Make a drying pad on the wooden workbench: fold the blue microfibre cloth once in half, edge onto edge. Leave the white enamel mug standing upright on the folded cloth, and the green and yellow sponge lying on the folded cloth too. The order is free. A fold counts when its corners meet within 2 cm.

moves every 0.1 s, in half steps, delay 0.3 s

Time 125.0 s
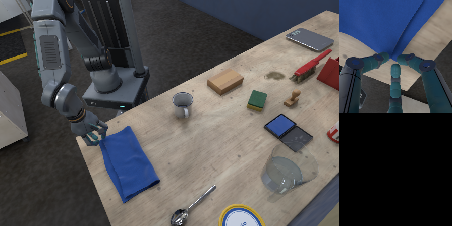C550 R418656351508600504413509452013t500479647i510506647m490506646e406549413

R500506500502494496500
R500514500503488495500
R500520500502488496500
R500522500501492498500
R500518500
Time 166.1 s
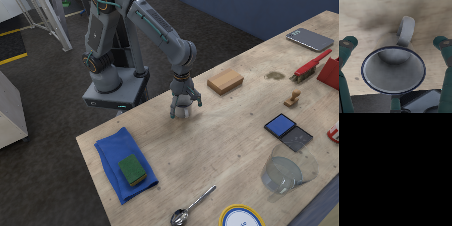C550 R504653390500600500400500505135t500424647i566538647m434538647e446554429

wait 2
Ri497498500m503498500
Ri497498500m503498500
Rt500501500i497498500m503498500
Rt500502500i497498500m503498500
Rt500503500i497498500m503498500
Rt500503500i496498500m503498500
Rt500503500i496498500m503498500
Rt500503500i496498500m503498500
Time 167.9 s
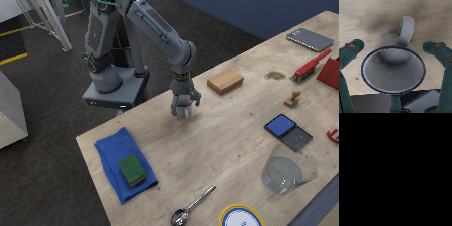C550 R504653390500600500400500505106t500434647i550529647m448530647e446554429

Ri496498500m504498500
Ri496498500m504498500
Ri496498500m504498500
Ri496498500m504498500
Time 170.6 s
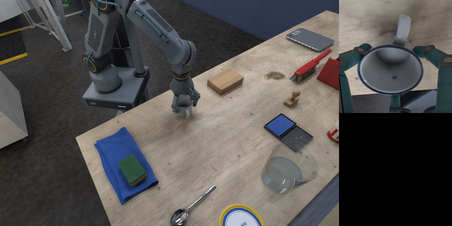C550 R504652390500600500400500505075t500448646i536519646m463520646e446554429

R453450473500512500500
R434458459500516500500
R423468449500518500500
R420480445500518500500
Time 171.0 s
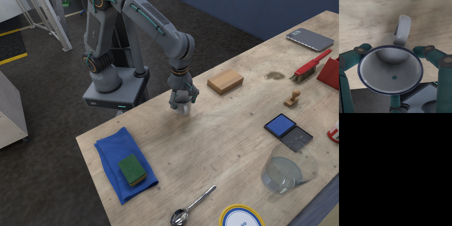C550 R502646389500600500400500507074t500448646i536520646m463520646e443552430

R423488449500518500500
R424494451500516500500
R422496455499518502500m529487490
R422498455499518502500
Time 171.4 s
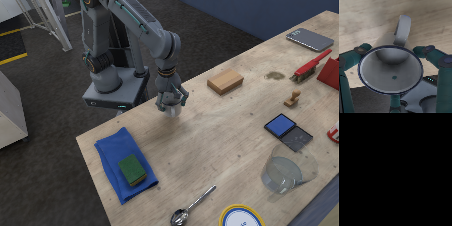C550 R490640381500600500401500517074t500448646i536520646m463520646e436549429

R422496455499518502500
R423496453500518500500
R421496452500518500500
R421498452500518500500
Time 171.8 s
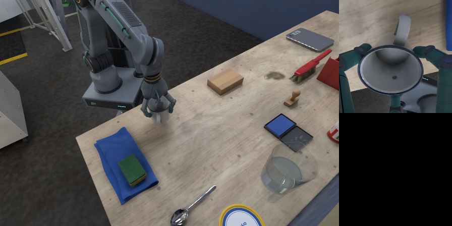C550 R478640373500600500404500527074t500448646i536520646m463521646e430548427

R421498452500516500500
R421498452499516502500
R424496451499518502500
R426496452499518502500
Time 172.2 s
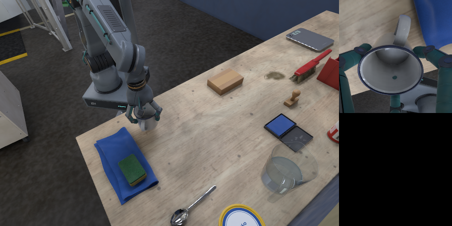C550 R466640365500600500407500536074t500448646i536520646m463521646e425547425

R426498452500518500500
R422504455500516500500t500518498i471487490
R421512457500516500500
R425520459498516499500
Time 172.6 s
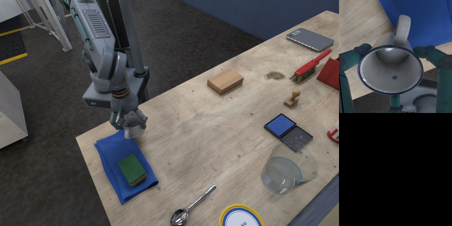C550 R454640358500600500411500545074t500448646i536520646m463521646e421547422

R433522463497516501500
R449520469499512502500
R463514476499510502500
R476508485
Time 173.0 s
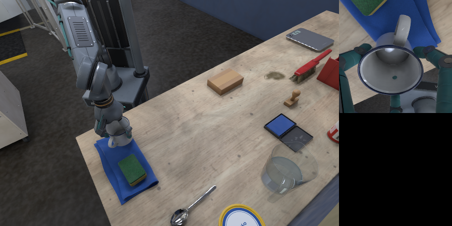C550 R442642350500600500415500553074t500448646i536520646m463521646e416548418

hold
hold
hold
hold
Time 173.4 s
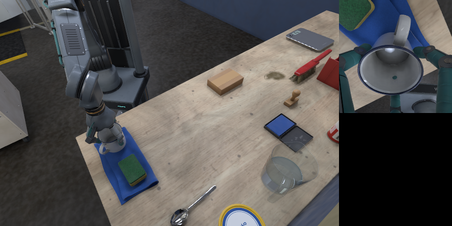C550 R436645346500600500418500557074t500448646i536520646m463521646e414550415

R504506502
R505516503
R507524504
R506524501
R504522502
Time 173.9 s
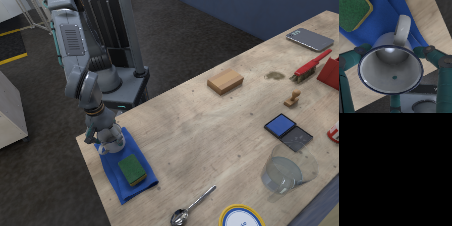C550 R436645346500600500418500558074t500448646i536520646m463521646e414550414

R502518501
R499514502
R498510499
hold
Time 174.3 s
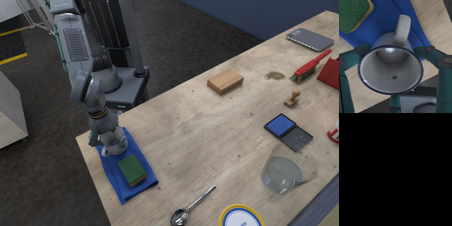C550 R437650347499600500418500558074t500448646i536521646m463521646e415551413

hold
Ri471487490m530487490
hold
hold
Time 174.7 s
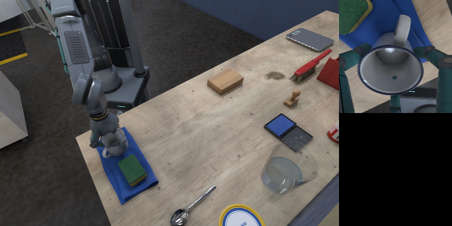C550 R437651346500600500418500558074t500448646i536521646m463521646e416551412

Rt500509500i485493497m516493497
Rt500499500i500499500m500499500
Rt500498500i502501500m498501500
Rt500496500i503502500m497502500
Rt500490500i513508500m488507500
R497500501t500479500i524514500m475515500
Ri523513500
Rt500490500m486509500
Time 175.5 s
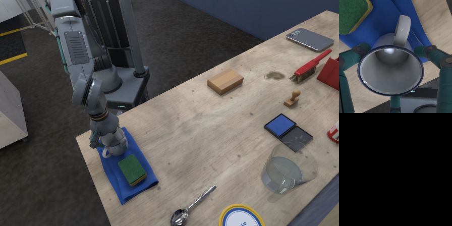C550 R437651346500600500418500558080t500445647i538522646m460522646e416551412

Rm496502500
hold
Rt500501500
Rt500501500
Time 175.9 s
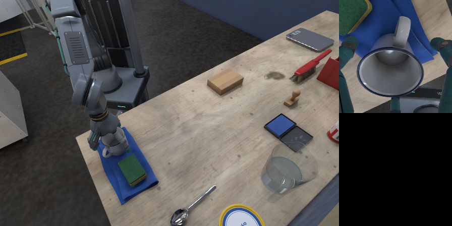C550 R437652346500600500418500558130t500425647i562536647m437537647e416551412

hold
Rt500501500
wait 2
R499484502t500491500i508505500m492505500
R499470502
R499448502
R499430502
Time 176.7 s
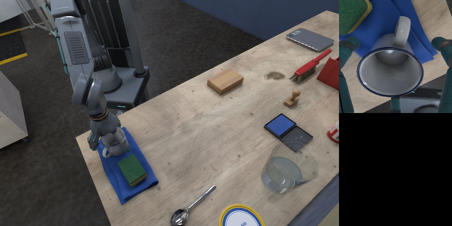C550 R437652346500600500418500558129t500427647i563536646m437536647e416551412

R498414504
R495406506
R486402511
R474404511
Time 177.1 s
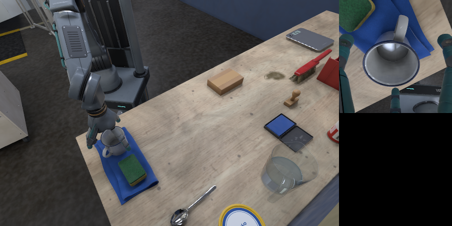C550 R437645346500600500418500558142t500418647i571541646m428541647e415550414

R460408515
R451414517
R442426520
R438438520
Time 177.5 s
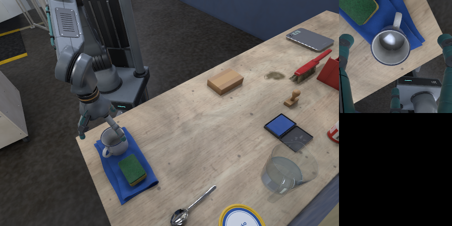C550 R436630348500600499418500558142t500418647i571541646m428541647e413547420

R444454516
R452466511
R469480507
R482490504
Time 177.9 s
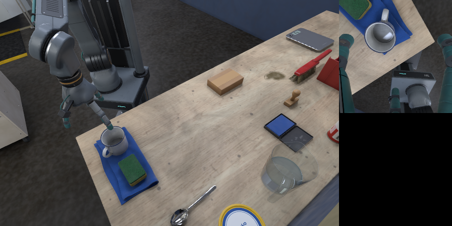C550 R427618350500600499418500558142t500418647i571541646m428541647e408544426

hold
hold
R497498501
hold
